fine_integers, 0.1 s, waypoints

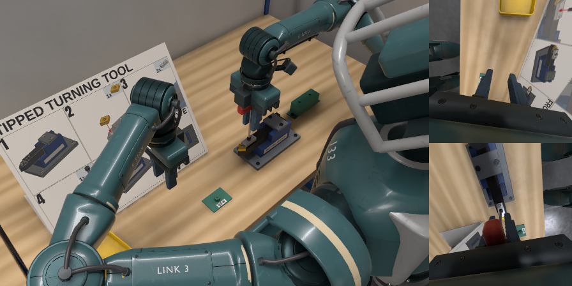R 365 -18 137, 0 0 -100, -100 6 0, 17. L 366 235 150, 0 0 -100, 100 -1 0, 32. Base. Camera -57 495 785, 49 -46 -74, -68 -73 1
36495,-1755,13682,-21552,22853,-3,1698,36632,23512,14977,-22277,-22141,-30,3151,0,0,0

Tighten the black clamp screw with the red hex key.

36623,-1618,13661,-29215,11568,9,0,36562,23410,14969,-22294,-22154,-13,3151,8,14,1
